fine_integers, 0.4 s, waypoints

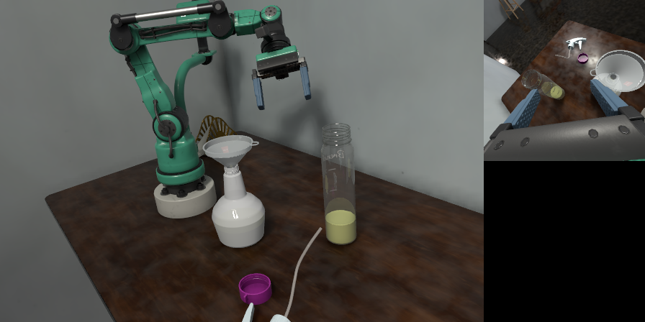R 267 -96 268, 13 -68 -72, -99 -5 -14, 76. Camera 357 -845 463, -22 90 -38, 97 19 -13
26735,-9639,26806,18174,-18302,8641,7600

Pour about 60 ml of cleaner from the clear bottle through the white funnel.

32442,-7537,17806,17379,-15496,10277,7600
